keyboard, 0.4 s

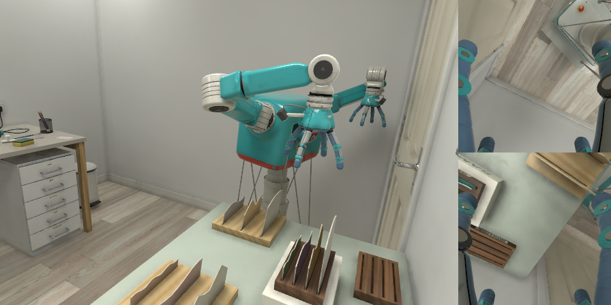R 220 199 686, 0 100 0, 67 0 74, 126, tips 0 -73 123, 72 0 123, 0 72 123, -72 0 123. L 652 193 1303, 0 100 0, -67 0 -74, 126, tips 0 73 123, 73 0 123, 0 -73 123, -73 0 123. Base. Camera 451, 1 28 96, 100 -5 0

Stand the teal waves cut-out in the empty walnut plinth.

R> d1 L> d1 B 28 3 -4.0
